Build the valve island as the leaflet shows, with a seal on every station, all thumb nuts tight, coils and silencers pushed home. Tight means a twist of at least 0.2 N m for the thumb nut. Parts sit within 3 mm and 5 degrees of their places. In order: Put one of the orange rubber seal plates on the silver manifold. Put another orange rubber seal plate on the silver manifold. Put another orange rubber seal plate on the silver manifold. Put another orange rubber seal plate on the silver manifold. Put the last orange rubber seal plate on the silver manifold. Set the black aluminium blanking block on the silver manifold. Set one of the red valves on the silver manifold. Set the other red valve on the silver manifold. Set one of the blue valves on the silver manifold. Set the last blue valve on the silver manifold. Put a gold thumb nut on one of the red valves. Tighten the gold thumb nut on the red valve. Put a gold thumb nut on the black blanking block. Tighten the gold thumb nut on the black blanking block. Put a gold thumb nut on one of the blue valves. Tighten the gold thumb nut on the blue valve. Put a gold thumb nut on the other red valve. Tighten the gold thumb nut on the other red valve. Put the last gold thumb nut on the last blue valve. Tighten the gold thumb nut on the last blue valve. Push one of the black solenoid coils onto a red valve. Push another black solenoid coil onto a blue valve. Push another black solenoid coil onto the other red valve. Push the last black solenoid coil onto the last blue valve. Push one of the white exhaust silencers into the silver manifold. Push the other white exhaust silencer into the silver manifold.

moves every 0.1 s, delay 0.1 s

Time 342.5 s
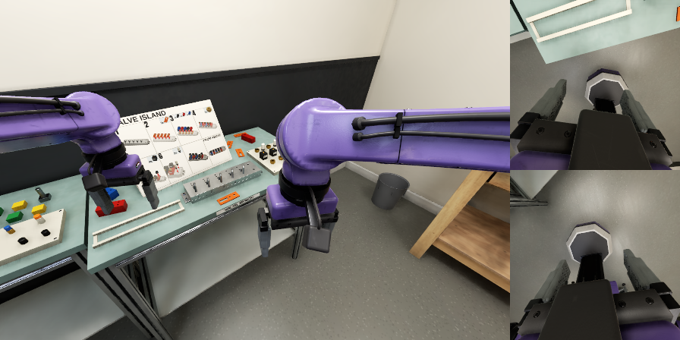C535 R514578305500600501599500513094e586515263 L422584334500600501599500514094e426511253 E491535

hold
R500498500 L500498500
R500492500e500492500 L500492500e500492500
R500484500e500483500 L500483500e500483500
R500475500e500475500 L500474500e500475500
R500468499e500471499 L500468500e500472499
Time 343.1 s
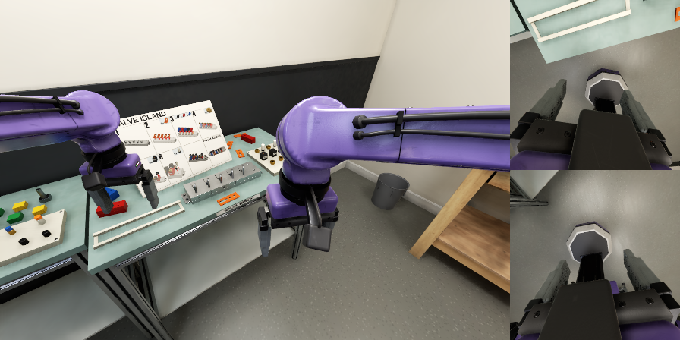C535 R514578305500600501599500513094e586514263 L422584334500600501599500514094e426510252 E491535

R500466499e500471498 L500467500e500471499
R500467500e500471498 L500467500e500471499
R500470500e500472500 L500470500e500472500
R500472500e500472500 L500472500e500472500
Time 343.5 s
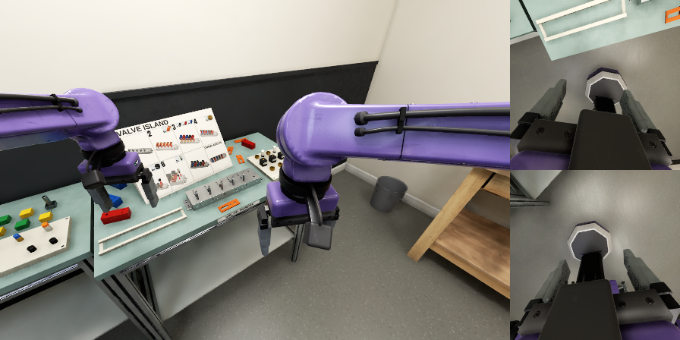C535 R514577305500600501599500513094e586514263 L422582335500600501599500514094e426510252 E491535

R500473500e500472500 L500473500e500472500
R500472500e500472500 L500473499e500472500
R500473500e500472500 L500473499e500472500
R500477500e500473502 L500478500e500472501
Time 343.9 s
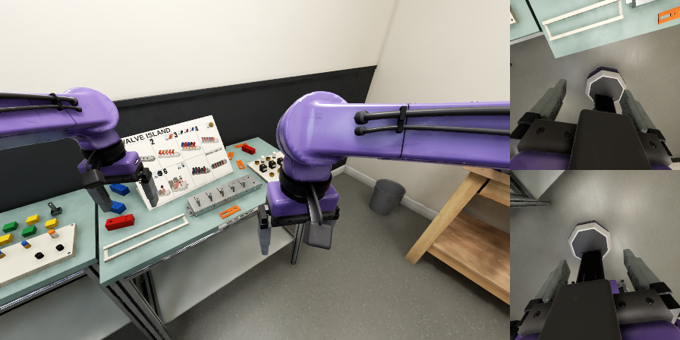C535 R514577305500600501599500513094e586514263 L422582334500600501599500514094e426510252 E491535

R500485500 L500485500
hold
hold
hold
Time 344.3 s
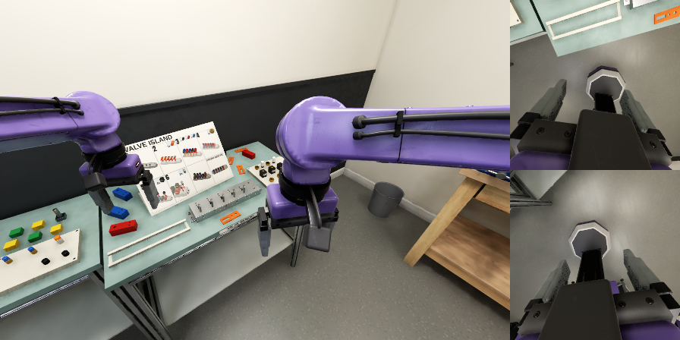C535 R514578305500600501599499513094e586515263 L422584334500600500599500514094e426511253 E491535

hold
B501500495
B503500484
B505500470
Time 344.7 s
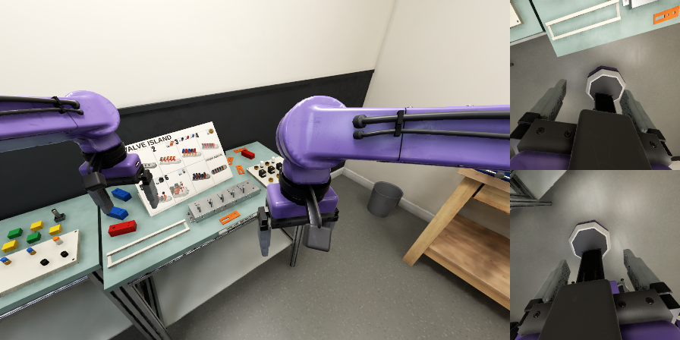C535 R514578305500600501599499513094e586515264 L422583335500600501599500514094e426511252 E491535

R502501501 L502500502 B508500456
B510499445
B512499435
L502500501 B513499429
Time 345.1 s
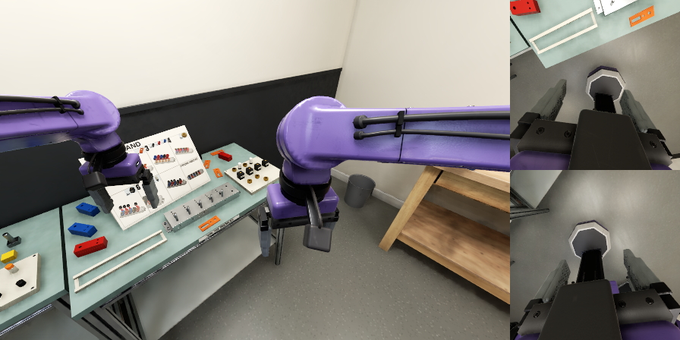C535 R514578305500600501599500513094e587515263 L423584335500600501599500514094e426511253 E491535

B513499426
B513499425
R501499499 B513499427
B513499432
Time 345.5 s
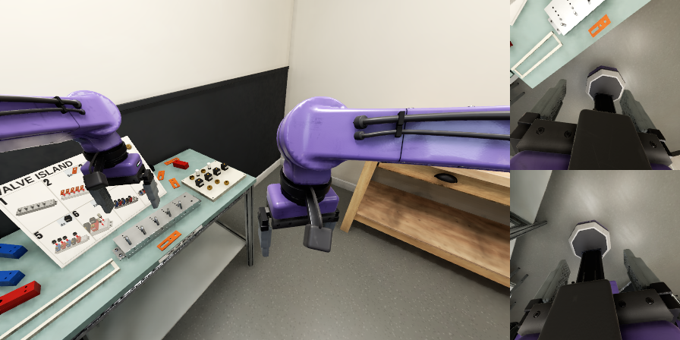C535 R514578305500600501599500513094e587515263 L423584335500600500599500514094e426511253 E491535

B511499440
B509499450
R499500499 B507500462
L498499498 B505500476
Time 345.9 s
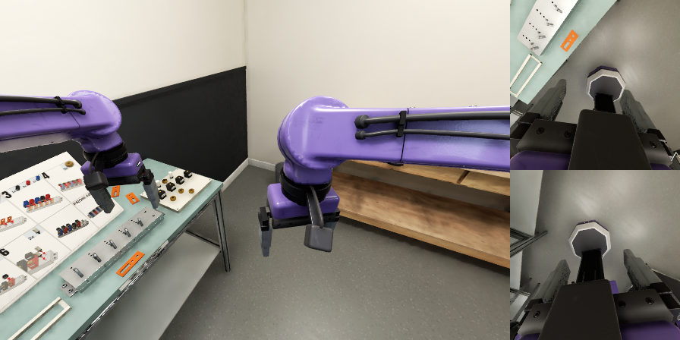C535 R514578305500600501599500513094e587515263 L423584335499600500599501514094e426511253 E491535

hold
R498499500 L497500498 B504500498
B511500501
B521500501
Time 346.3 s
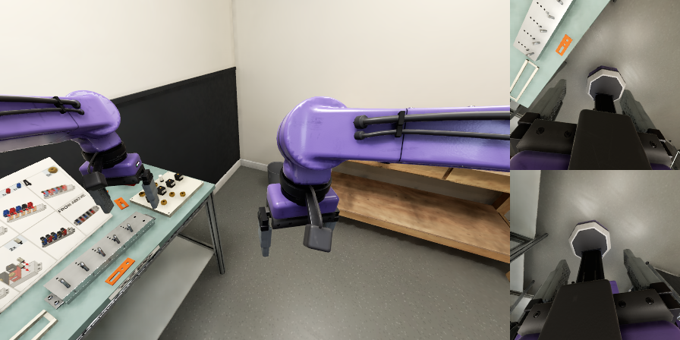C535 R514578305500600501599500513094e587515263 L422583335500600501599500514094e426511253 E491535

B530500501
B538500501
B545500501
B551500501
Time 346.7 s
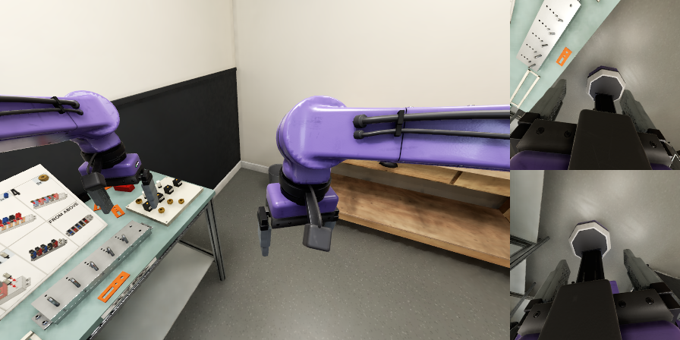C535 R514578305500600501599500513094e586515263 L422583334500600501599500514094e426511252 E491535

B557500501
B562500501
B566500500
B569500500
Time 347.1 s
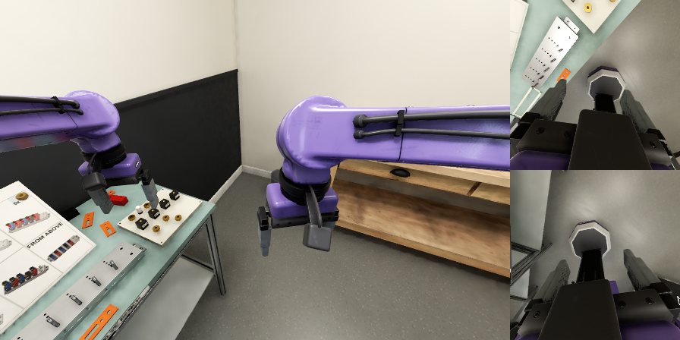C535 R514578305500600501599500513094e587515260 L422583335500600501599500514094e426511249 E491535

B571500500
B572500501
B571500501
B570500501
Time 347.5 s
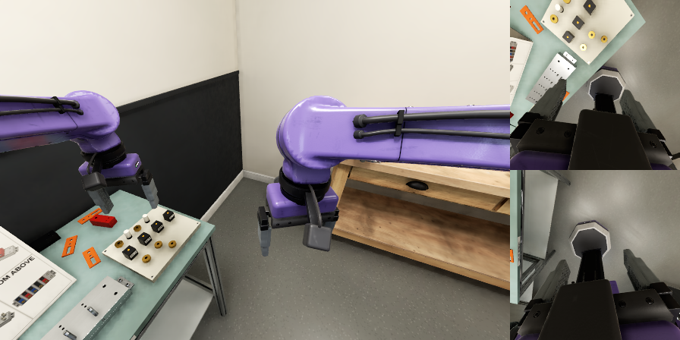C535 R514578305500600501599500513094e586515263 L422584334500600501599500514094e426511252 E491535

B567500500
R500500499 B564500500
B559500500
B554500501
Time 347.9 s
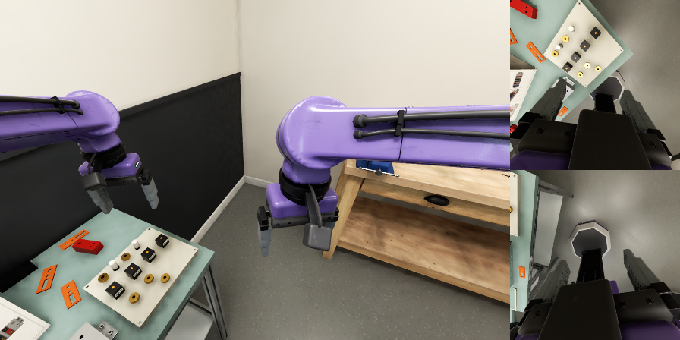C535 R514578305500600501599500513094e586515263 L422584334500600500599500514094e426511252 E491535

B547500501
B540500500
B532500500
B524500500
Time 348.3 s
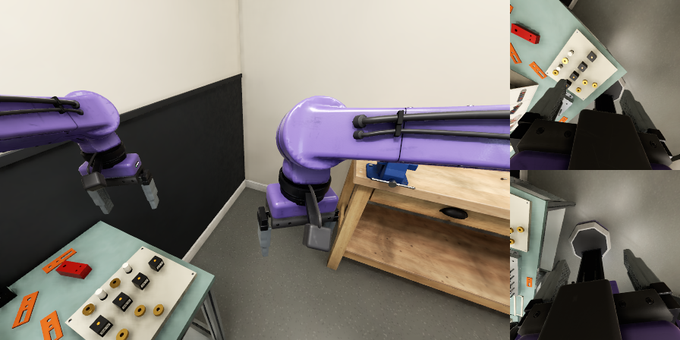C535 R514578305500600500599500513094e587515262 L422584334500600500599500514094e426511252 E491535

B515500500
hold
B501500503
B500500508
